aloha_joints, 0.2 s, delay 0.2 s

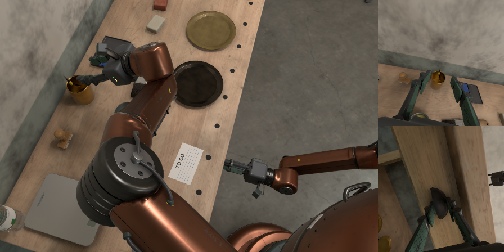R joints 26 24 -76 63 -123 -41 -105, 500 75 48, 71 70 1, 0 0 100, 32. L joints 98 44 -118 80 51 -66 -62, 839 334 375, 62 53 -57, 64 -76 -1, 60. Torso joints 482. Camera 255 340 1113, 36 -21 -91, -48 -88 2
[1.704, 0.767, -2.059, 1.393, 0.888, -1.147, -1.090, 0.44, 0.456, 0.415, -1.324, 1.100, -2.139, -0.715, -1.829, 0.23, 0.482]

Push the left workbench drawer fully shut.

[1.703, 0.766, -2.059, 1.388, 0.889, -1.144, -1.093, 0.44, 0.467, 0.400, -1.324, 1.078, -2.140, -0.710, -1.819, 0.00, 0.482]
